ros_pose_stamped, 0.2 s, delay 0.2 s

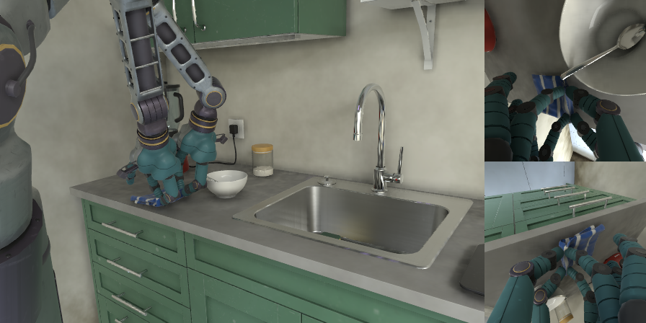R 675 301 951, 35 40 -85, 4 89 44, 0, tips 0 -18 233, 37 123 233, 0 10 236, -37 123 233. L 772 299 952, 1 44 -90, -14 -89 -44, 0, tips 0 15 232, 37 -124 233, 0 -12 235, -37 -125 232. Camera -82 -665 1332, 75 62 -23, 63 -78 -4
right_pose: {position: {x: 0.6755, y: 0.3006, z: 0.9514}, orientation: {x: 0.059, y: 0.959, z: 0.222, w: 0.168}}
right_gripper: {position: 0.0000}
right_thumb: {thumb_x: 0.0000, thumb_y: -0.0178, thumb_z: 0.2328}
right_index: {index_x: 0.0368, index_y: 0.1231, index_z: 0.2328}
right_middle: {middle_x: 0.0000, middle_y: 0.0098, middle_z: 0.2363}
right_ring: {ring_x: -0.0368, ring_y: 0.1231, ring_z: 0.2327}
left_pose: {position: {x: 0.7722, y: 0.2991, z: 0.9525}, orientation: {x: -0.972, y: 0.068, z: 0.011, w: 0.225}}
left_gripper: {position: 0.0000}
left_thumb: {thumb_x: 0.0000, thumb_y: 0.0154, thumb_z: 0.2317}
left_index: {index_x: 0.0368, index_y: -0.1243, index_z: 0.2325}
left_middle: {middle_x: 0.0000, middle_y: -0.0125, middle_z: 0.2349}
left_ring: {ring_x: -0.0368, ring_y: -0.1248, ring_z: 0.2321}

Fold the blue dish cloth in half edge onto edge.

right_pose: {position: {x: 0.6759, y: 0.3014, z: 0.9531}, orientation: {x: 0.060, y: 0.959, z: 0.221, w: 0.168}}
right_gripper: {position: 0.0004}
right_thumb: {thumb_x: 0.0000, thumb_y: -0.0046, thumb_z: 0.2277}
right_index: {index_x: 0.0369, index_y: 0.1237, index_z: 0.2326}
right_middle: {middle_x: 0.0000, middle_y: -0.0103, middle_z: 0.2272}
right_ring: {ring_x: -0.0369, ring_y: 0.1237, ring_z: 0.2324}
left_pose: {position: {x: 0.7722, y: 0.3006, z: 0.9541}, orientation: {x: -0.972, y: 0.069, z: 0.011, w: 0.225}}
left_thumb: {thumb_x: 0.0000, thumb_y: -0.0075, thumb_z: 0.2210}
left_index: {index_x: 0.0369, index_y: -0.1240, index_z: 0.2326}
left_middle: {middle_x: 0.0000, middle_y: 0.0229, middle_z: 0.2167}
left_ring: {ring_x: -0.0369, ring_y: -0.1244, ring_z: 0.2322}
